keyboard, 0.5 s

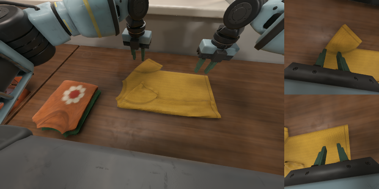R 268 296 325, 0 100 1, 99 1 -14, 34. L -17 297 416, 3 99 10, 97 -1 -25, 34. Base. Head 8 57. Camera 1115, 0 84 55, 100 0 0

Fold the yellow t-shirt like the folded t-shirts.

R> d35 f25 w23 i2 l1 L> d43 f25 w43 i3 e15 l1
